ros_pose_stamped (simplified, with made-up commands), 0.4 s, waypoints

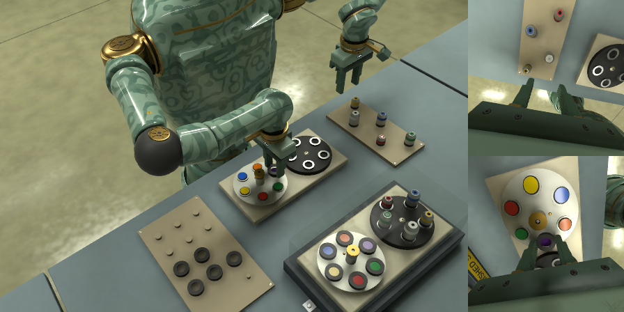R 367 -41 907, 0 0 -100, -100 0 0, 36. L 316 261 985, -1 0 -100, 0 -100 0, 47. Camera 936 -494 1764, -58 34 -74, 58 81 -8
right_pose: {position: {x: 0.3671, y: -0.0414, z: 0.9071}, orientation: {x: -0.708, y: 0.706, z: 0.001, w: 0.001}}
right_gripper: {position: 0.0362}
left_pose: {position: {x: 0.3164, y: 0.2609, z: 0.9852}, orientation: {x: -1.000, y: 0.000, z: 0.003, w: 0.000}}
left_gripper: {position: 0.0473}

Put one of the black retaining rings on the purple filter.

right_pose: {position: {x: 0.3669, y: -0.0411, z: 0.9045}, orientation: {x: -0.708, y: 0.706, z: 0.001, w: 0.002}}
right_gripper: {position: 0.0300}
left_pose: {position: {x: 0.3165, y: 0.2608, z: 0.9852}, orientation: {x: -1.000, y: 0.000, z: 0.003, w: 0.000}}
